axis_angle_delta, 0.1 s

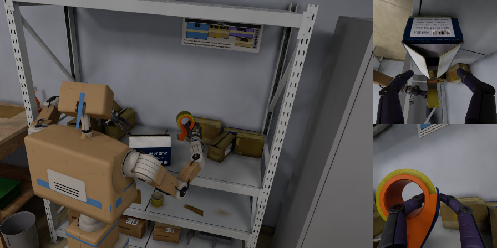R 666 -248 269, 86 44 26, 49 -84 -22, 19, tips 0 -23 146, 0 13 146. L 487 98 217, 37 -59 -72, 84 54 -1, 90, tips 0 54 146, 0 -53 147. Base. Camera -760 -724 976, 85 31 -43, 37 -92 7

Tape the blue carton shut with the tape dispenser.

right position: 0.1 0.0 -1.3; rotation: 0.34 0.94 0.07 0.5; gripper: 0.5; thumb: 0.0 2.7 -1.1; index: 0.0 -3.8 -2.5
left position: 0.5 -1.2 0.3; rotation: -0.46 -0.35 -0.82 2.9; gripper: 9.0; thumb: 0.0 0.0 0.0; index: 0.0 0.1 0.0
base: 0.0 0.0 0.0
